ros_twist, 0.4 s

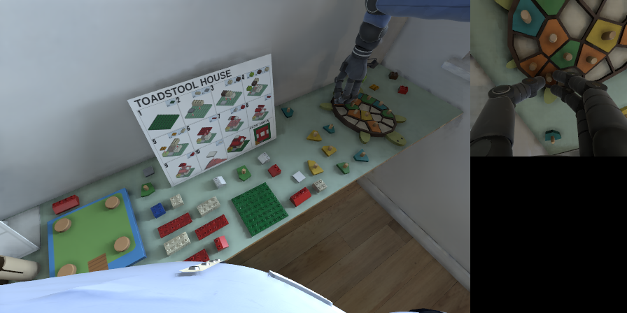R 908 -256 45, -4 0 -100, -95 -30 4, 11, tips 0 -18 175, 15 17 177, -15 15 177. Base. Camera 128 11 612, 56 13 -82, 22 -97 0

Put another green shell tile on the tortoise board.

twist: {linear: {x: -0.014, y: 0.009, z: 0.074}, angular: {x: 0.00, y: 0.00, z: 0.00}}
gripper: {position: 0.018}
thumb: {thumb_x: 0.000, thumb_y: -0.014, thumb_z: 0.006}
index: {index_x: 0.000, index_y: 0.011, index_z: 0.004}
middle: {middle_x: 0.000, middle_y: 0.014, middle_z: 0.004}
cmd_vel: {linear: {x: 0.000, y: 0.000}, angular: {z: 0.000}}
